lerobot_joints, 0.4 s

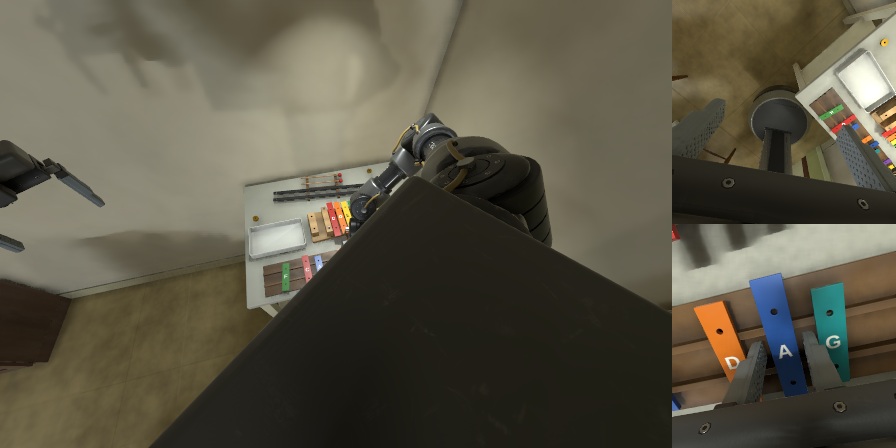R joints 49 57 -110 108 -40 -37 -16, 273 -372 25, 0 -1 -100, -57 -82 1, 37. L joints 117 6 -109 71 -84 30 152, 590 102 503, 0 0 -100, 0 -100 0, 110. Torso joints 917. Base. Head -49 57. Camera 96 -53 819, 36 -41 -84, -75 -66 0
{"right_j1.pos": 48.6, "right_j2.pos": 56.6, "right_j3.pos": -110.4, "right_j4.pos": 108.2, "right_j5.pos": -39.7, "right_j6.pos": -36.5, "right_j7.pos": -16.2, "right_grip.pos": 34, "left_j1.pos": 116.9, "left_j2.pos": 6.0, "left_j3.pos": -109.4, "left_j4.pos": 71.4, "left_j5.pos": -83.7, "left_j6.pos": 30.5, "left_j7.pos": 152.5, "left_grip.pos": 100, "t1.pos": 916.7, "forward.pos": 0.0, "left.pos": 0.0, "turn_left.pos": 0.0, "pan.pos": -48.7, "tilt.pos": 57.3}

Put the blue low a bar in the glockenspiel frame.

{"right_j1.pos": 48.2, "right_j2.pos": 56.9, "right_j3.pos": -110.4, "right_j4.pos": 108.2, "right_j5.pos": -38.5, "right_j6.pos": -36.6, "right_j7.pos": -17.1, "right_grip.pos": 0, "left_j1.pos": 117.0, "left_j2.pos": 6.0, "left_j3.pos": -109.3, "left_j4.pos": 71.4, "left_j5.pos": -83.8, "left_j6.pos": 30.5, "left_j7.pos": 152.5, "left_grip.pos": 100, "t1.pos": 916.6, "forward.pos": 0.0, "left.pos": 0.0, "turn_left.pos": 0.0, "pan.pos": -48.6, "tilt.pos": 57.3}
